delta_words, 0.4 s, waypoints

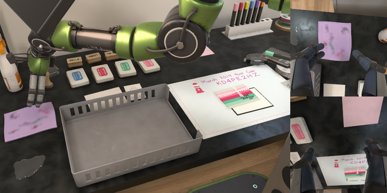R 165 524 956, -2 100 1, 95 1 32, 126, tips 0 -75 146, 12 74 147, -12 74 147. L -339 543 672, -31 93 -19, -36 7 93, 72, tips 0 45 146, 12 -44 147, -12 -44 147. Camera 623, 0 63 77, 100 0 0

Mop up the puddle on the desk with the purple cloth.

R right 0 tipaway 0 L left 23 down 54 near 32 ccw 4 tipleft 1 open 1t500501500i500500500m500500500
